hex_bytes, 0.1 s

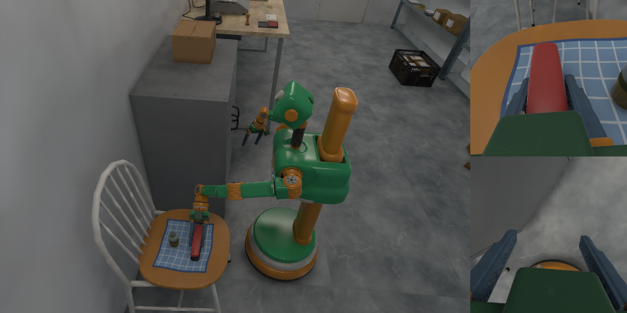R 136 1105 1348, -26 97 2, 87 22 45, 80. L -116 1110 671, -5 51 -86, -100 0 6, 40. Camera 1592, 3 67 74, 100 -4 0

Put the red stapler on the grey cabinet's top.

800800800800800800000800800800800800800F4D
